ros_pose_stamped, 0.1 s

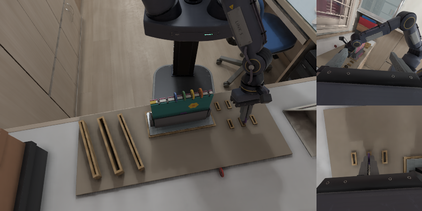R 547 169 48, 36 8 -93, 22 -98 0, 4. L 294 341 338, 48 -88 -7, -83 -47 31, 110. Camera 887 -114 684, -52 -5 -85, -3 100 -4
right_pose: {position: {x: 0.5474, y: 0.1692, z: 0.0478}, orientation: {x: -0.977, y: -0.109, z: -0.184, w: 0.019}}
right_gripper: {position: 0.0036}
left_pose: {position: {x: 0.2942, y: 0.3410, z: 0.3383}, orientation: {x: 0.679, y: -0.271, z: 0.524, w: 0.436}}
left_gripper: {position: 0.1100}

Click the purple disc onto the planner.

right_pose: {position: {x: 0.5472, y: 0.1690, z: 0.0820}, orientation: {x: -0.977, y: -0.109, z: -0.184, w: 0.019}}
right_gripper: {position: 0.0000}
left_pose: {position: {x: 0.2941, y: 0.3410, z: 0.3384}, orientation: {x: 0.679, y: -0.272, z: 0.525, w: 0.436}}
